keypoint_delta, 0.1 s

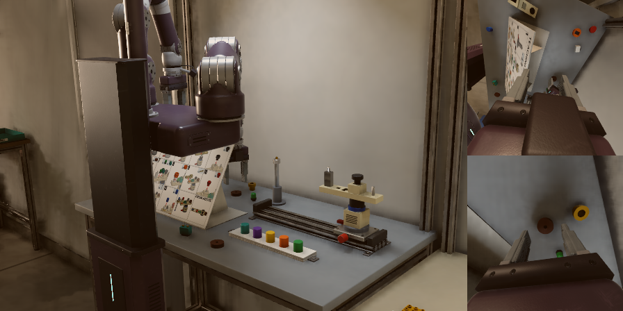R -13 564 1891, 0 100 -1, 91 0 41, 63. L -224 301 1931, 0 100 0, 60 0 80, 62. Base. Camera 623, -1 24 97, 100 3 0

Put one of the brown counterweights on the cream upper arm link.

R500507500501500501501500501 L500500500 B500500500
